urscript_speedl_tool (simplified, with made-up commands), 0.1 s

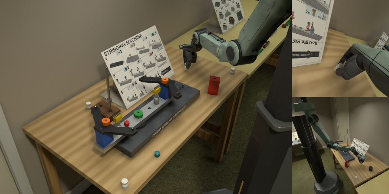R 241 835 1451, 0 100 0, -15 0 99, 3, tips 19 41 148, 21 73 150, 9 54 76, -14 51 68. Base. Camera 895, 0 59 81, 100 -1 0

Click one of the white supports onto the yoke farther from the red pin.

speedl(in_tool([0.106, -0.086, -0.098, -0.02, 0.00, -0.11]), a=5)
rq_move(255)
set_thumb([0.000, 0.000, 0.000])
set_index([0.000, 0.000, 0.000])
set_middle([0.000, 0.000, 0.000])
set_ring([0.000, 0.000, 0.000])
set_base([0.000, 0.000, 0.00])
